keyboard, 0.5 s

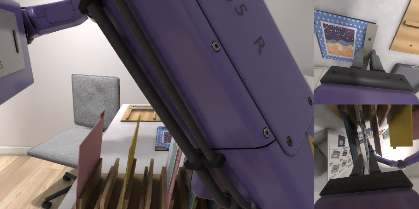R 84 179 291, -4 34 94, -98 -18 2, 18. L 78 293 762, 0 100 0, 4 0 100, 23. Base. Camera 348, 0 30 95, 100 0 0

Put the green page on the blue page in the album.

R> a1 f4 w12 x18 L> f11 x23
